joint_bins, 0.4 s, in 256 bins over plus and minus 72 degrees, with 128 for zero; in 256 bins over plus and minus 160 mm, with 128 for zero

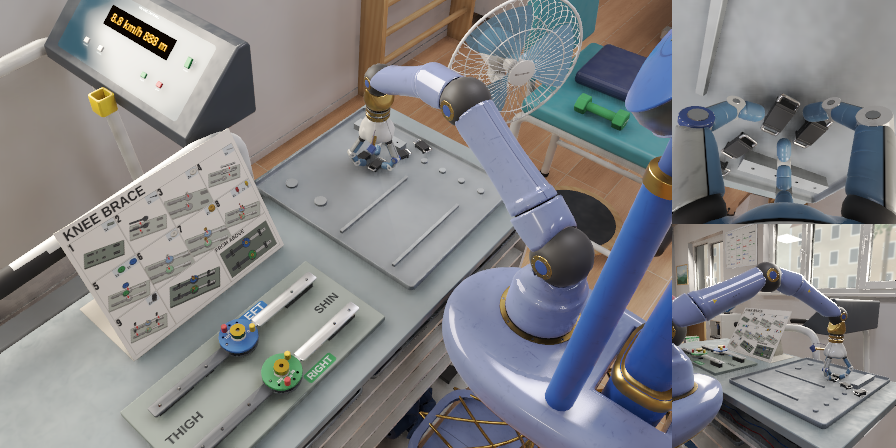R joints 16 56 -5 63 5 61 -21, 627 -192 18, -1 0 -100, 100 -1 -1, 47, tips 0 -32 133, 27 15 133, -27 16 133. Torso joints 538. Base. Camera -133 875 1138, 44 -53 -72, -76 -65 1

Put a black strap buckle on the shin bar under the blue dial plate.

128 130 128 128 128 127 128 84 128 128 128 128 128 128 128 128 128 128 128 128 128
